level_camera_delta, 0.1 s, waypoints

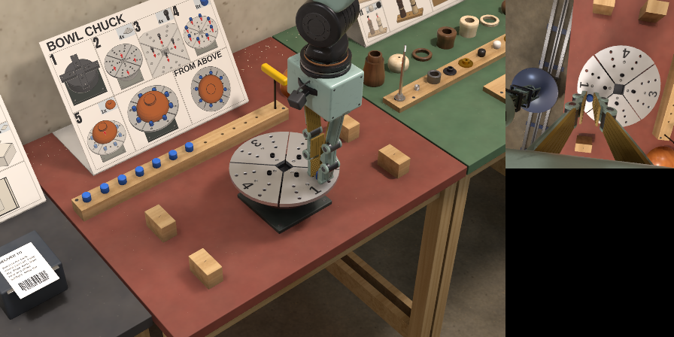R 104 1068 1233, -1 100 0, -61 -1 80, 17. Camera 1192, -2 65 76, 100 3 0

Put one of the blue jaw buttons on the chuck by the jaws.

R500500500500499500512
